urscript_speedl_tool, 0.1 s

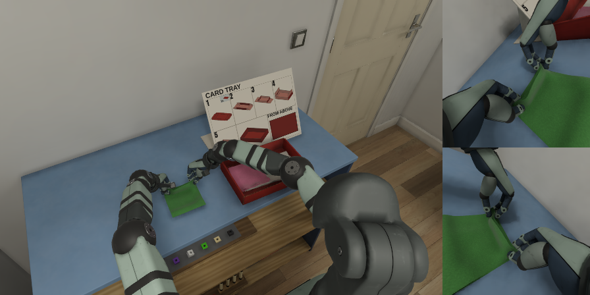R -99 886 697, -12 95 -27, -80 7 60, 0, tips 14 39 102, 19 49 105, 4 47 104, -11 44 102. L -194 886 650, 26 96 -7, 7 -9 -99, 0, tips 13 -38 102, 18 -48 106, 3 -47 104, -10 -43 102. Base. Camera 911, 0 71 71, 100 0 0

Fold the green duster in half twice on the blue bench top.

speedl(in_tool([0.002, -0.004, -0.003, 0.00, 0.00, 0.00]), a=5) # right
rq_move(255) # right
set_thumb([0.000, 0.000, 0.000]) # right
set_index([0.000, 0.000, 0.000]) # right
set_middle([0.000, 0.000, 0.000]) # right
set_ring([0.000, 0.000, 0.000]) # right
speedl(in_tool([0.006, 0.003, -0.004, 0.00, 0.00, 0.00]), a=5) # left
rq_move(255) # left
set_thumb([0.000, 0.000, 0.000]) # left
set_index([0.000, 0.000, 0.000]) # left
set_middle([0.000, 0.000, 0.000]) # left
set_ring([0.000, 0.000, 0.000]) # left
set_base([0.000, 0.000, 0.00])
